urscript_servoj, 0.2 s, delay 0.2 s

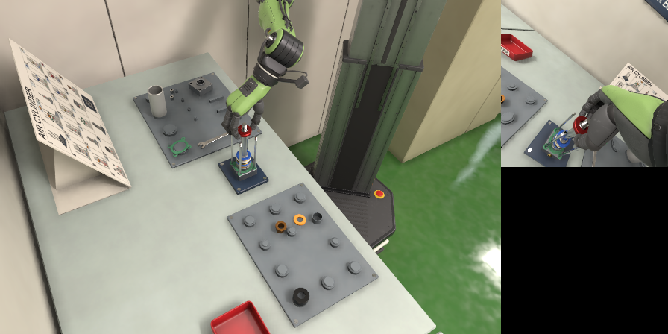R joints -12 35 115 -82 63, 398 -385 169, -1 -3 -100, 66 -75 2, 32, tips 15 22 124, 24 70 125, 6 69 125, -10 41 60. Torso joints 940. Base. Camera 1102 -274 881, -63 -8 -77, -16 99 3
servoj([-0.2141, 0.6060, 2.0065, -1.4264, 1.0908])
rq_move(169)
set_thumb([0.015, 0.022, 0.124])
set_index([0.024, 0.070, 0.125])
set_middle([0.006, 0.069, 0.125])
set_ring([-0.010, 0.041, 0.060])
set_torso([0.940])
set_base([0.000, 0.000, 0.0000])

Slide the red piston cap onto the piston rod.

servoj([-0.2302, 0.6076, 2.0006, -1.3879, 1.0687])
rq_move(209)
set_thumb([0.016, 0.028, 0.123])
set_index([0.024, 0.067, 0.125])
set_middle([0.006, 0.066, 0.124])
set_base([0.000, 0.000, 0.0001])
